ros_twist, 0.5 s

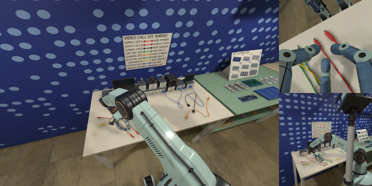R 386 200 65, -57 -44 -70, 55 42 -72, 21, tips 0 -18 147, 16 9 147, -15 9 147. Base. Head -14 44. Camera 52 190 731, 70 -17 -69, -24 -97 0

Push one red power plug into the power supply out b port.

twist: {linear: {x: -0.061, y: -0.028, z: -0.064}, angular: {x: 0.00, y: 0.00, z: 0.00}}
gripper: {position: 0.021}
thumb: {thumb_x: 0.000, thumb_y: 0.000, thumb_z: 0.000}
index: {index_x: 0.000, index_y: 0.000, index_z: 0.000}
middle: {middle_x: 0.000, middle_y: 0.000, middle_z: 0.000}
cmd_vel: {linear: {x: 0.000, y: 0.000}, angular: {z: 0.000}}
head: {pan: 0.00, tilt: 0.00}
